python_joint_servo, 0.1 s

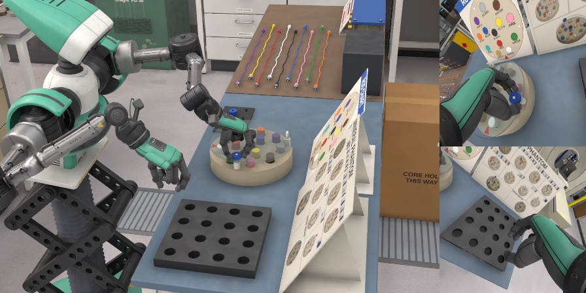R joints 103 92 -70 126 84 -80 33, 433 -342 181, 0 -1 -100, 100 1 0, 31, tips 15 24 124, 23 70 125, 6 70 125, -10 40 66, -22 39 59. L joints 107 7 -92 84 63 -99 104, 541 -51 94, 0 -1 -100, -87 -50 0, 25, tips 15 -27 124, 24 -67 125, 7 -66 125, -10 -40 66, -22 -39 59. Torso joints 231. Base. Camera 849 -1540 1039, -20 83 -52, 98 20 -5
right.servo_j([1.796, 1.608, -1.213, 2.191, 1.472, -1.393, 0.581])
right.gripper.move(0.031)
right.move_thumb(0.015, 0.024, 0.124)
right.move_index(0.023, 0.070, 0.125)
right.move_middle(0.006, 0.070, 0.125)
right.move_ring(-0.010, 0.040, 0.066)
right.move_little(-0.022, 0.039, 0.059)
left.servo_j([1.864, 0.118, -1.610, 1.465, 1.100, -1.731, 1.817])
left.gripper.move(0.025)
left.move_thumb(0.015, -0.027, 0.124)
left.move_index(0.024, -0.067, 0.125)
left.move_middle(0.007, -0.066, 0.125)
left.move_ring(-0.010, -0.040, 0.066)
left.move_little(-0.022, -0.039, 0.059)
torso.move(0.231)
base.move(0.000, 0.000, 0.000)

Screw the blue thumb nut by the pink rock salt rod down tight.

right.servo_j([1.797, 1.608, -1.212, 2.193, 1.473, -1.394, 0.583])
right.gripper.move(0.030)
right.move_index(0.023, 0.069, 0.125)
left.servo_j([1.850, 0.022, -1.600, 1.334, 1.125, -1.873, 1.991])
left.gripper.move(0.007)
left.move_thumb(0.015, -0.031, 0.125)
left.move_index(0.024, -0.064, 0.126)
left.move_middle(0.007, -0.065, 0.125)
left.move_little(-0.021, -0.039, 0.060)
